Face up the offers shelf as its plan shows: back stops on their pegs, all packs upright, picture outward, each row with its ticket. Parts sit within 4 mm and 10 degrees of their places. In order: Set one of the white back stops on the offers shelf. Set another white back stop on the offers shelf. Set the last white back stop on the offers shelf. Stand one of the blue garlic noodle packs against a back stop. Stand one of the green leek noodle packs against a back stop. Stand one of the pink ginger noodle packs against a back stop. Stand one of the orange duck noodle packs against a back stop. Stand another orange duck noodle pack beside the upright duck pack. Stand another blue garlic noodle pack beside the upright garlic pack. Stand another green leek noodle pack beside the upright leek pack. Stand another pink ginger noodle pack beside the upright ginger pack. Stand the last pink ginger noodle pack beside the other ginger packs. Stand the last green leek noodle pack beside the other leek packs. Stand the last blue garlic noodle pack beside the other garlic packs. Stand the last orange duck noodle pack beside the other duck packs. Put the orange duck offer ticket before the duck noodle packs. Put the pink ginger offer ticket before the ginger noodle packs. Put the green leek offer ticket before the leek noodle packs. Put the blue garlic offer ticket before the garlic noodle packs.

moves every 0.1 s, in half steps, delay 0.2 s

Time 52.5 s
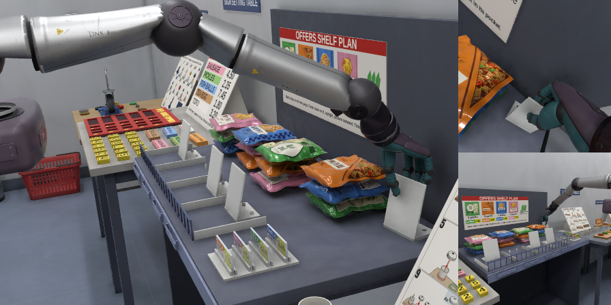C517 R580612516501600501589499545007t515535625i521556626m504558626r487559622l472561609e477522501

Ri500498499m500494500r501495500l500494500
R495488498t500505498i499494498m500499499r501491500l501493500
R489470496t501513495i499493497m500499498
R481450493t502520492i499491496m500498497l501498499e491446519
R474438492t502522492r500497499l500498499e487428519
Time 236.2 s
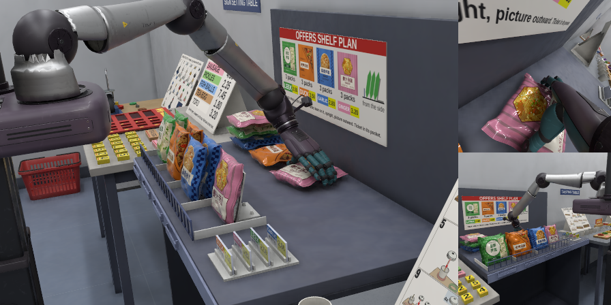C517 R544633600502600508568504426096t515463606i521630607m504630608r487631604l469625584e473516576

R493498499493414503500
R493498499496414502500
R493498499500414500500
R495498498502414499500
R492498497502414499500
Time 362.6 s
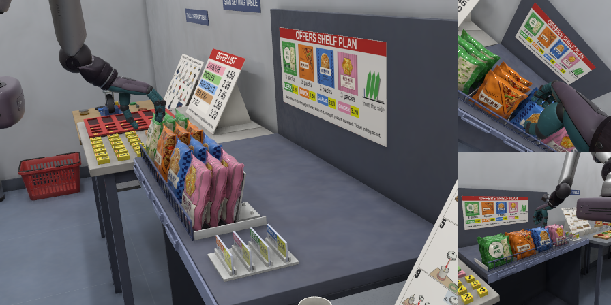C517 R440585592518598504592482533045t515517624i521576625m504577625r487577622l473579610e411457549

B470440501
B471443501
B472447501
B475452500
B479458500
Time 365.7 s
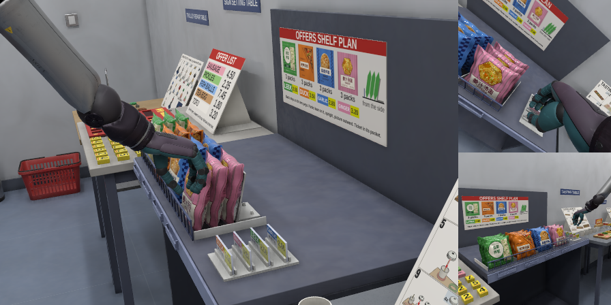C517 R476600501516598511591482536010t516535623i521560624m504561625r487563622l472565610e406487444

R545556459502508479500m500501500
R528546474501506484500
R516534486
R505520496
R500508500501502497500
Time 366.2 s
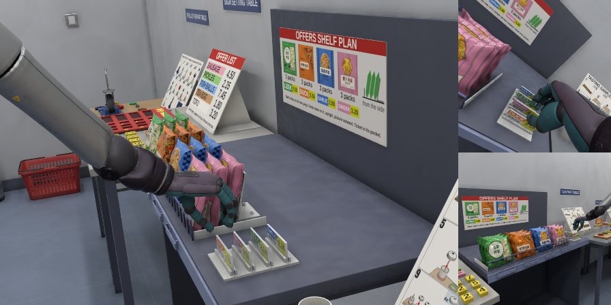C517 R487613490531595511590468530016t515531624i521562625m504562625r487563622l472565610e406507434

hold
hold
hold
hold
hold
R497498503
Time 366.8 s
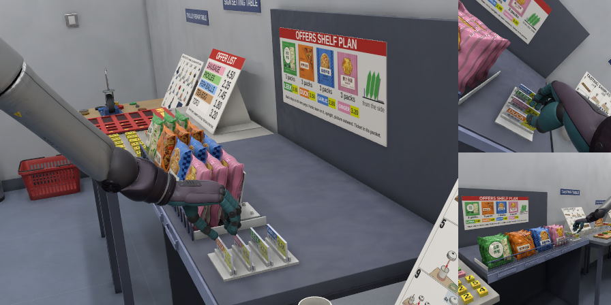C517 R488615490532594511589466529016t515531624i521562625m504562625r487563622l472565610e406509434

hold
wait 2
R498516501499498498500
R499532503499496498500
R499540503
R498538501
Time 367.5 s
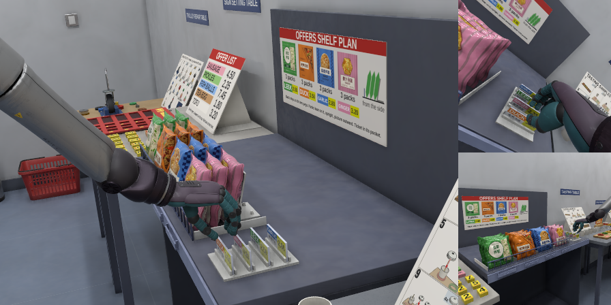C517 R488617490533594511589466530016t515531624i521562625m504562625r487563622l472565610e406511434

R498530501
R496524502
R498514501
hold
hold
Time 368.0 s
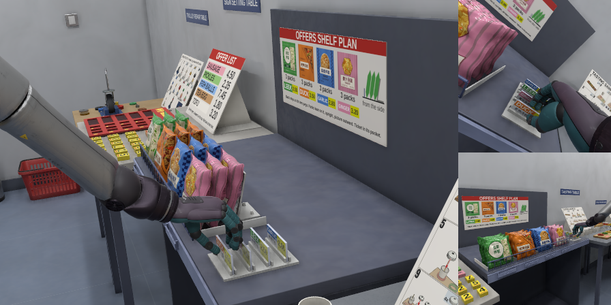C517 R488623490533594511589466531016t515531624i521562625m504562625r487563622l472565610e406518433

hold
Rt500505500i500496500m500495500r500494500l500494500
hold
Rt500505500i500496500m500495500r500494499l500493499
Rt500505500i500496500m500495500r500494499l500493499
Rt500504500i500496500m500495500r500494500l500494500
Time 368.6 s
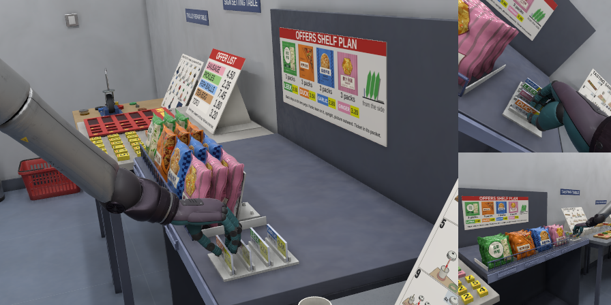C517 R488624490533594511589465531007t515536624i521558625m504558625r487557622l472559610e406518433

Rt500505500i500496500m500495500
R496496502t500499500i500495500m500495500r501501500
R496486500t500503499i500498500m500499499r501498499l501497500
R496474500t501508498i500499499m500499499
R495456498t501514495i500498498m500499498r500498499
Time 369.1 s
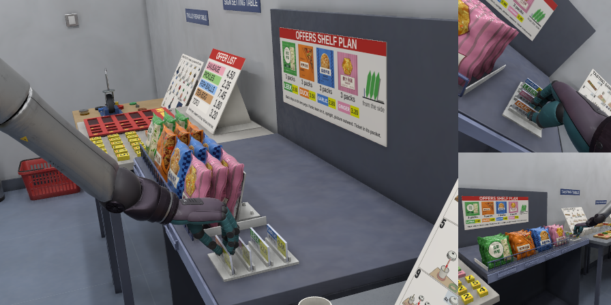C517 R488623490533594511589466531002t515536625i521553626m504552626r488554622l472553610e406517433

R492448497t501515495i499496498m500497499r500498499e490456498
R490450498t501512496i499494498e487458495
R490460498i499492497m501496498
hold
R496488500t500511496
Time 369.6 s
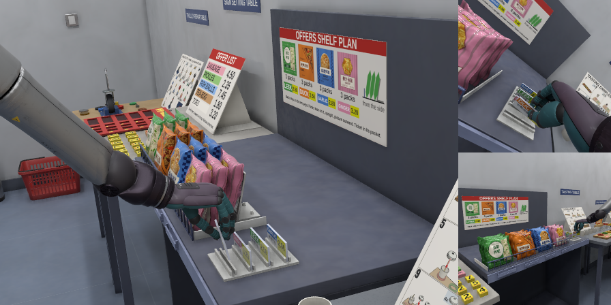C517 R487614490533594511589465531000t516540624i521555625m504553625r488552621l473551609e404509433

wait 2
R498498501
hold
R481498502
R448496506499498498500
R407496512500496496500
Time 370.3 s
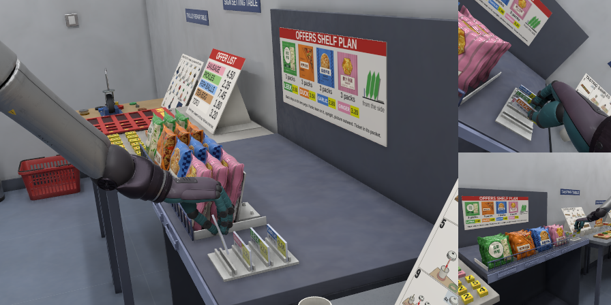C517 R486613490533594511589465531000t515539624i521554625m505553625r488552621l473551609e404508433

R370494518499496494500
R356494540500494491500e461502467
R358494570501494493500e484514485
R377498605501494493500e522532510
R403500633500496496500e560544539
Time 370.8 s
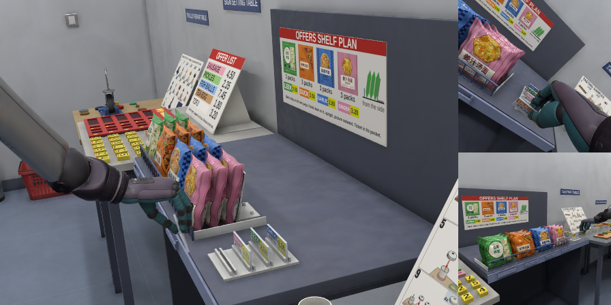C517 R462612496537592512586461533000t515539624i521554625m505553625r488552621l473551609e397507427

R424502650500496496500e586560568
R439504658e595576586
R442504661499498498500e595584601
R440502662499498498500e588594614
R440500660500496496500i500494498m500497499e578596625
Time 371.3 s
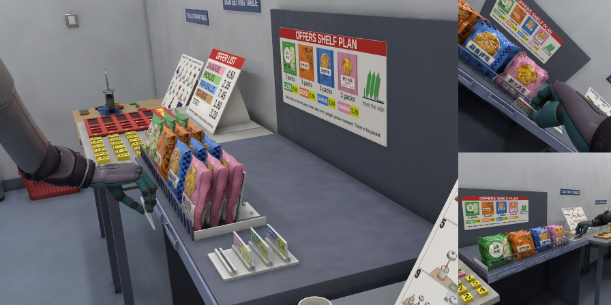C517 R446612526539591514584459535000t515539624i521554625m505553625r488552621l473551609e413520440

R440500662e567598641
R442500661500496496500e554596649
R445502662500498496500e541592660
R445502662500498496500e526584662
R446502659500498496500e512574664
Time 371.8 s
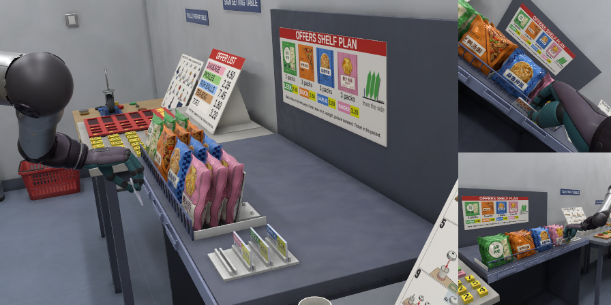C517 R434613561541590514582457537000t515539624i521555625m504553625r488552621l473551609e427540470

R448506659e499564661
R454510653501498497500e486554656
R467518648501498497500e478546642
R482524638501498497500e472536625
R494530622e470528606
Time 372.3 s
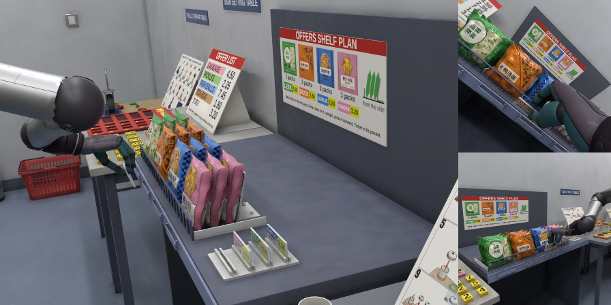C517 R424615595543589514581455538000t516539624i521555625m504553625r488552621l473551609e427553503

R503532602e470522587
R508532574t499510497r500498499e475518560
R509530542
R508524518
hold
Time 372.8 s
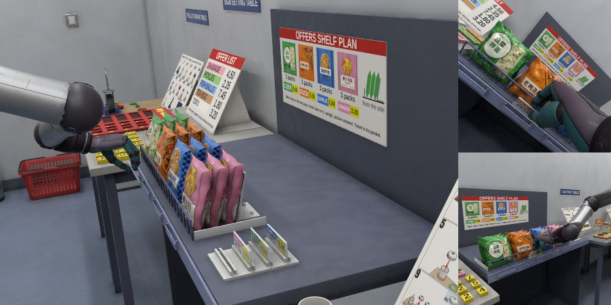C517 R424622615543589514580455539000t515539625i521555625m504553625r487551621l473551609e421558521

hold
hold
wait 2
R500498496
R501498493
hold
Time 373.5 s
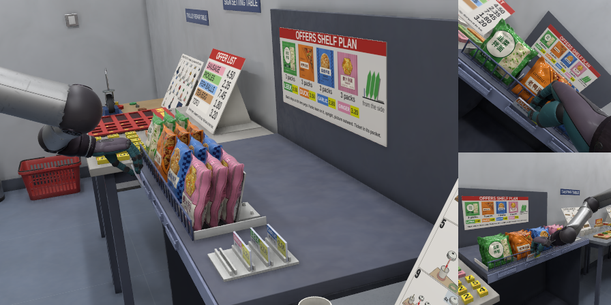C517 R425624616543589515580454539000t515539625i521555625m504553625r487551621l473551609e420559522

hold
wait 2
R504506498
R509516496499500498500
R512522497
R510522498
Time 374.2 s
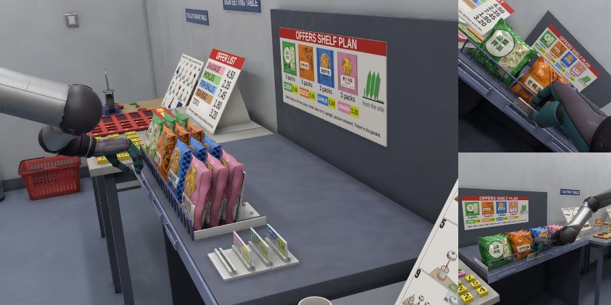C517 R426624615544589515580454539000t515539625i521555625m504553625r487551621l473551609e420559521

R507514501
R509506505
R510500507
R510498508
R516502506
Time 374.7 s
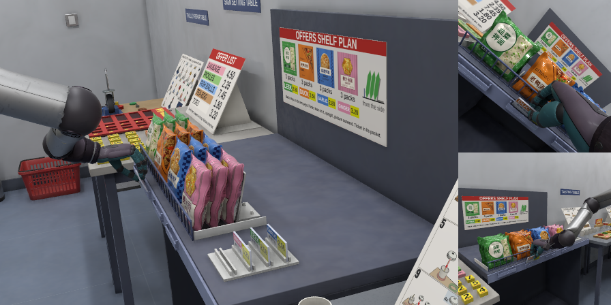C517 R428628616544589514580454539000t515539625i521555625m504553625r487551621l473551609e420560522

R520508504
R518512501
R511516499e499498507
R505514497e500492513
R504512498e500488515
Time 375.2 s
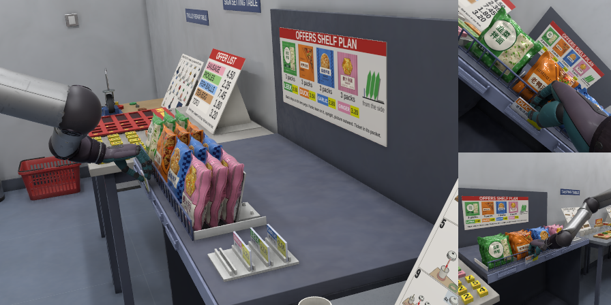C517 R431630617544589515580454539000t515539625i521555625m504553626r487553621l473551609e420560523

Re501490511
hold
hold
hold
R504500498t499506498i500496498m500499499r501498499
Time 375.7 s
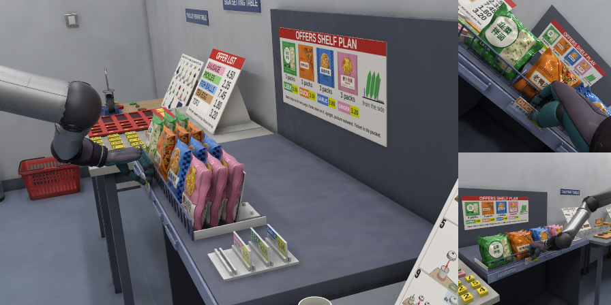C517 R431631617544589515580454539000t515539625i521555625m504553626r487553622l473551609e420558524

R505498497t501500500i500499500m500499500r500499500
R505496497t500498500i500502500m500502500r500502500l500502500
R505492497t500496500i500504500m500504500r500504500l500505500
R504482498t500494499i500508500m500509500r500508500l499512500
R501468497t500494499i500506500m500510500r500508500l500509500
R495452494i500503500m500513501r500505500
R487442491t500499500m499513502r500505501l500504500
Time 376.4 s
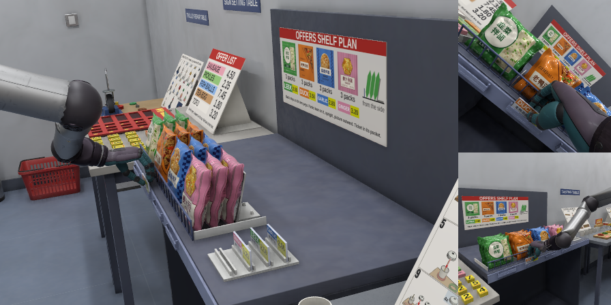C517 R431630617544589515580454539009t515533624i521561625m505554624r487558621l473558609e421557524

R484446490t500501500m499511502r500504501
R483458492m499505501r500501500
R486474493m500497500e503496497
Rm500495500
hold
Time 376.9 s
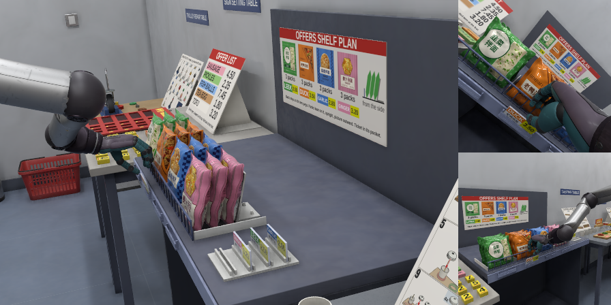C517 R429621616544589515580454539018t515531624i521562625m504567625r487563622l473564609e423552523

hold
Rm500499500
hold
R486498489l500501500
R462496471
R450494435
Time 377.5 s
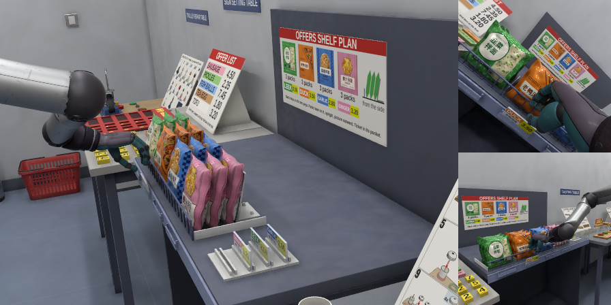C517 R428620616544589515580454539016t515531624i521562625m504562625r487563622l473564609e423552523

R456490395499502503500e519500436
R478486362500504504500e527492402
R506484345500504504500e532476373
R530482341500504504500e529460357
R548482341500504504500e522444347
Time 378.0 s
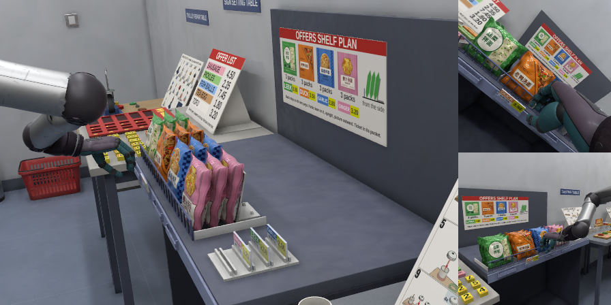C517 R422618595543589514581455538016t515531624i521562625m504562625r487563622l473565609e427551508

R560482344498504505500e511432343
R570484346498506505500e500422342
R576486350e486416346
R580486353500504504500e472408348
R584488353500504504500e459406358
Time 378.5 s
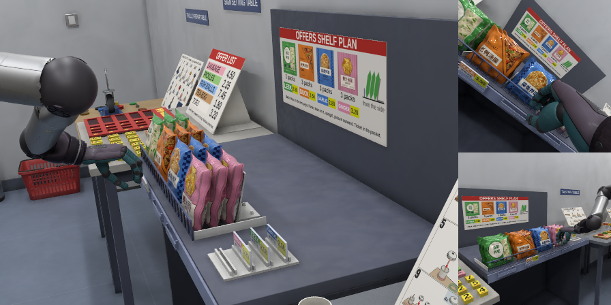C517 R435614563540591513583458536016t515531624i521562625m504562625r487563622l473565609e429537476

R588488356501504506500e448402368
R591490359501504506500e440410384
R595490362500504504500e438412399
R597488363500504504500e436422415
R603490364500504504500e438438427
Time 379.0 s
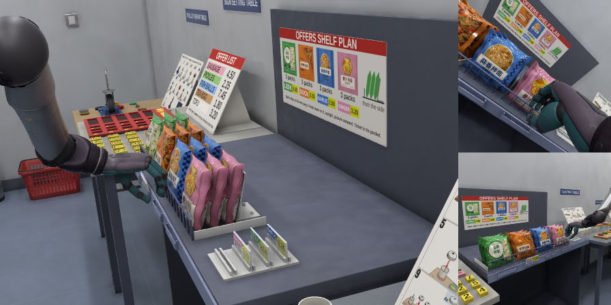C517 R454612533537592512586461533016t515531624i521562625m504562625r487563622l473565609e419518449

R607492369500504504500e444454440
R612496376500504504500e451472450
R612498384e464488464
R609502397502504504500e478504477
R598506417e492518488
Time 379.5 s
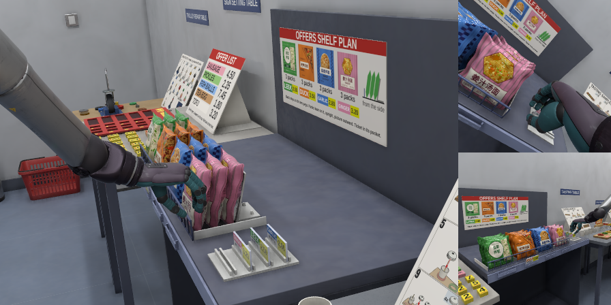C517 R477612506534593511588464531016t515531624i521562625m504562625r487563622l473565609e407509436

R587512440e503528497
R569514464498502501500e507530501
R552514483e512528508
R532510494e514520511
R515506500
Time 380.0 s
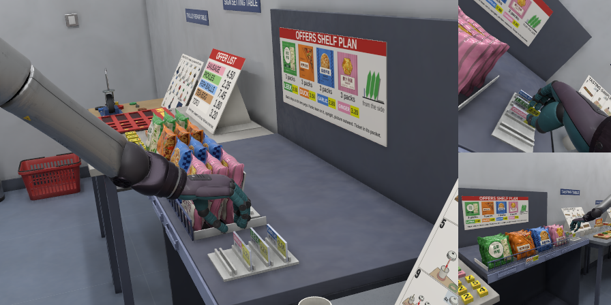C517 R495614493533594511589466530016t515531624i521562625m504562625r487563622l473565609e407513435

hold
hold
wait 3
R497498503
hold
R497498503
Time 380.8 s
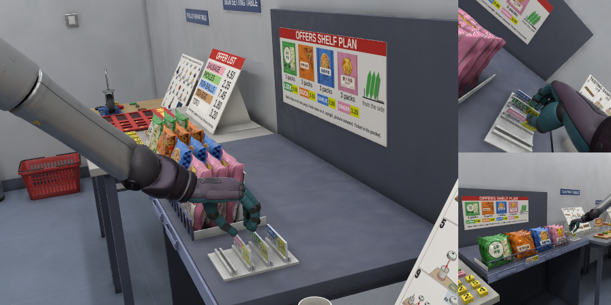C517 R497615493533594510589465530016t515531624i521562625m504562625r487563622l473565609e408514436

hold
hold
R496514500
R497530499503498501500
R497538497
R497536499
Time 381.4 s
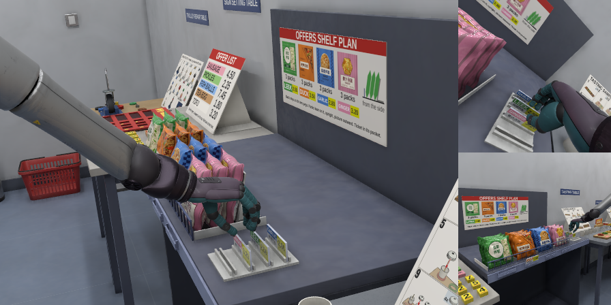C517 R497616493533594510589465530016t515531624i521562625m504562625r487563622l473565609e409516436

R497530499
R498524501
R498514501
hold
hold
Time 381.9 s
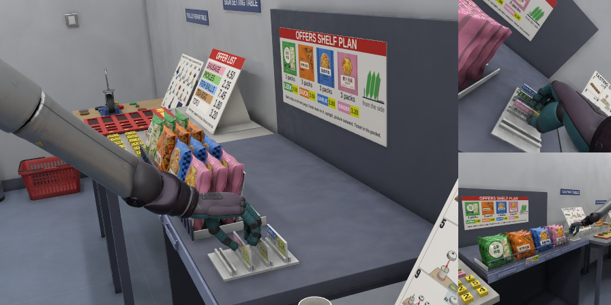C517 R497624493532594512589466530016t515531624i521562625m504562625r487563622l473565609e408524435

hold
Rt500504500i500495500m500495500r500495500l500494500
hold
Rt500504500i500495500m500495500r500495500l500494500
Rt500504500i500495500m500494500r500495500l500494500
Ri500495500m500495500r500495500l500494500
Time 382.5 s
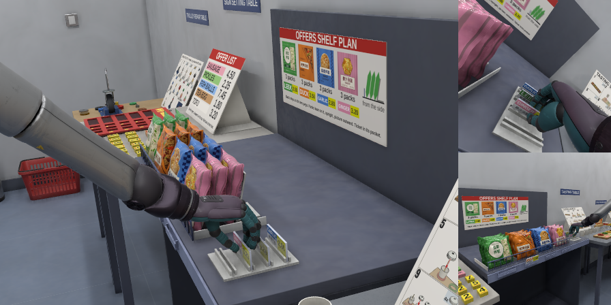C517 R497624493532594512589466530008t515535624i521558625m504558625r487559622l473560610e408524435

Rt500504500i500494500m500494500r500495500
Rt500501499i500499499m500499499r500493500l500495500
Rt500506498i500498499m501499499r500495500
Rt501511496i499497498m501499498r501498499
Rt501513496i499496498m500498499r501497499
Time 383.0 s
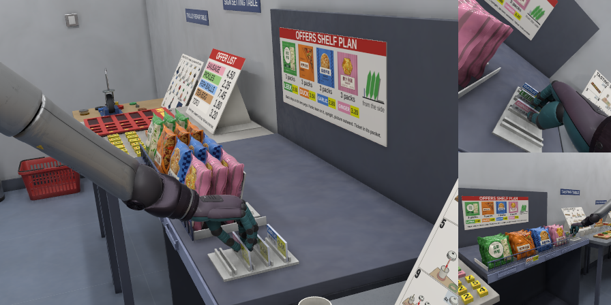C517 R497624493532594512589465530002t515536624i521553625m504553626r487552623l472552610e408524435

R497492499m500497499l500499499
R498480501r500497498
R496464500r501496498
R493450499
R488448499t501510497i500495499r501498499
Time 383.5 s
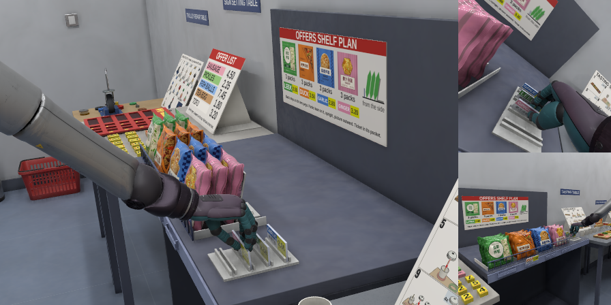C517 R497622493532594512589466530000t515538624i520553625m504553625r487552623l472550609e408521435

R489454496
R490468498i500493498
Rr500501500
R496492502
hold
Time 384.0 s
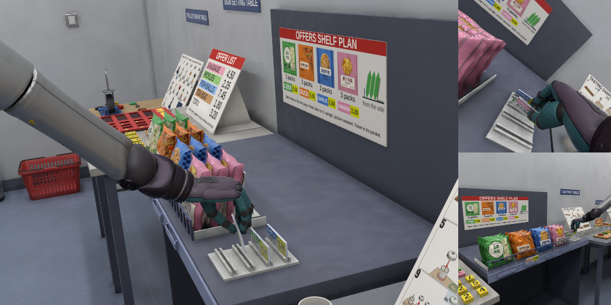C517 R495613492533594512589465530000t516538624i521554626m504552625r488550621l472550609e407513434

hold
hold
R464498499499500498500
R428496498498498496500e465500468
R386496496499496494500
R359494499499496494500
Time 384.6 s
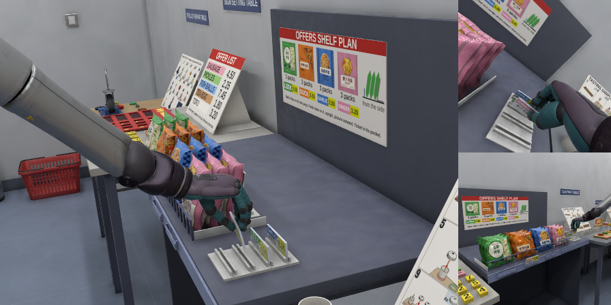C517 R493613492533594511589465530000t516538624i521554626m504552625r488551621l472550609e405512432

R343496513501494493500
R344498535500494491500
R361502571499492489500e475534479
R384506606499492489500t499510497i500494498e515554504
R415510632499492489500e554574530
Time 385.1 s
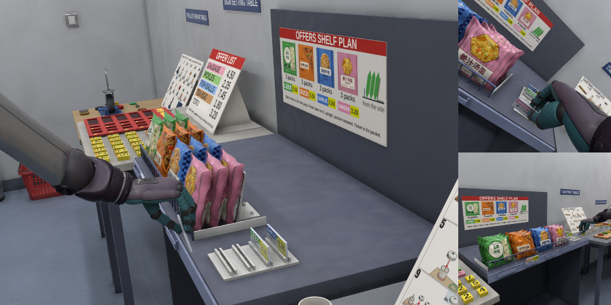C517 R463612495538592512586460533000t516538624i521554626m504552625r488551621l472550609e392514422

R443516643499492489500e575586553
R470524640e585592575
R487534629500496496500e580592582
R503536611
R510536588
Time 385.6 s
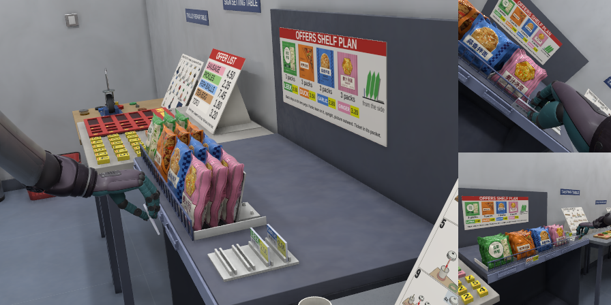C517 R449616522544589514581454538000t516538624i522553626m504552625r488551622l472550609e406531433

R511534557
R507530530
R503522512
hold
hold
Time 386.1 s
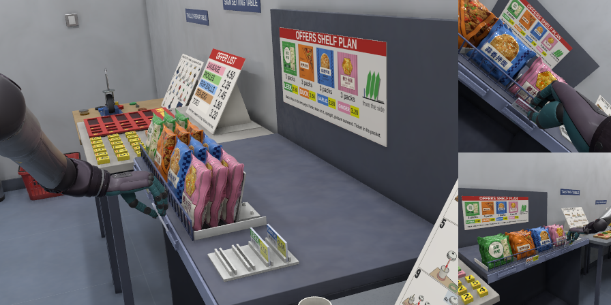C517 R451623537544589514580454538000t516538624i522553626m504552625r488551622l472550609e413541443

hold
R499498498
hold
R501502497
R504508498503502501500
R506516499505502502500
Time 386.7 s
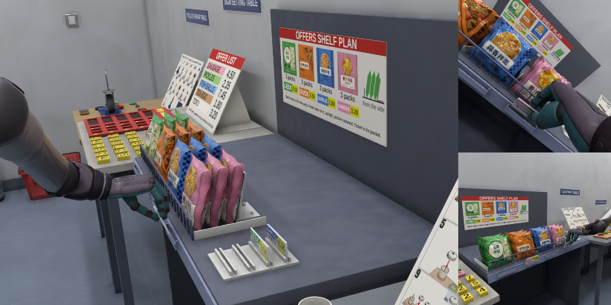C517 R452624537544589514580454538000t516538624i522553626m504552625r488551622l472550609e413541444

R507520501e493522499
R508516503
R509510505
R510504507
R508500507
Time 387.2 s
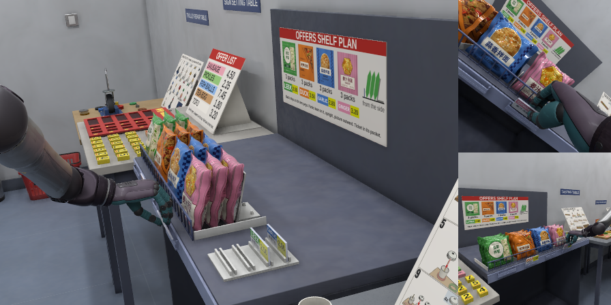C517 R454628537543589516581454536000t516538624i522553626m504552625r488551622l472550609e413544444

R510502507
R513506505
R515512504
R512514501i499495498r500498499
R507516501
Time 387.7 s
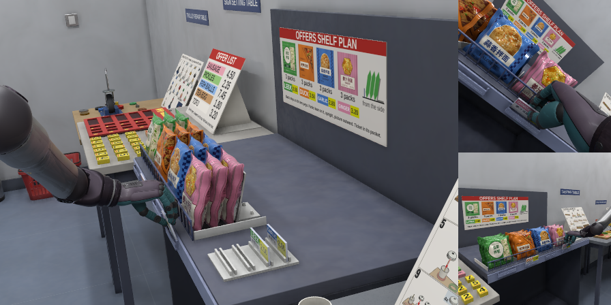C517 R456629539543589516581454536000t516538624i522553626m504552625r488552622l472550609e414545446

R503514501
R501510502
hold
hold
hold
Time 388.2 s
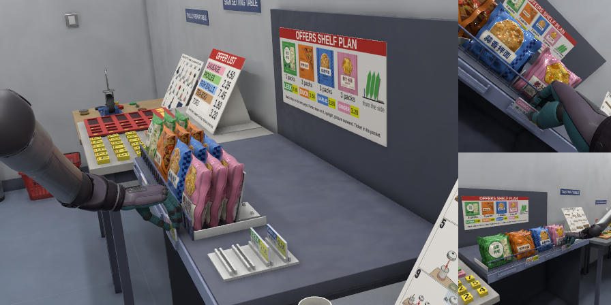C517 R457631539543589516581454536000t515538624i521554626m504553626r487553622l472550609e414546447

R502500499t500505498i500497499m500498499r500498499
R502498499t500499500i500499500m500499500r500499500
R503496501t500498500i500502500m500502500r500502500l500502500
R503492501t500496500i500504500m500505500r500504500l500505500
R501482502t500494500i500509500m500509500r500509500l499513501
R500468500t500494500i500507500m500510500r500508500l500511500e499482494
R492454497m500513501r500506500l500508500e499470487
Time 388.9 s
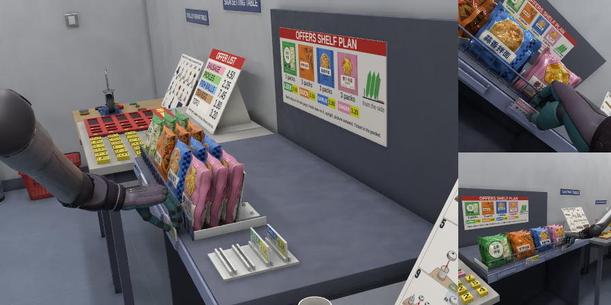C517 R457631539543589516581454536005t515534624i521557626m504552624r487555622l472553609e414545446

R484444494t499500500m500514502r500505500l501504500e496464482
R481448493t500502500i500499500m500513502r500504500l500502500e498464486
R481460493m500505502r500501500e496474486
R485476496m500497501
Rm500494500r500499500
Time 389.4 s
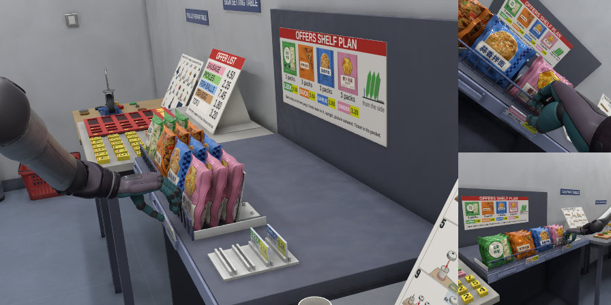C517 R455622538544589516581454536019t515531624i521562626m504568625r487563622l473564609e414539443

R496494500
hold
hold
hold
R490494478498502501500i500501500
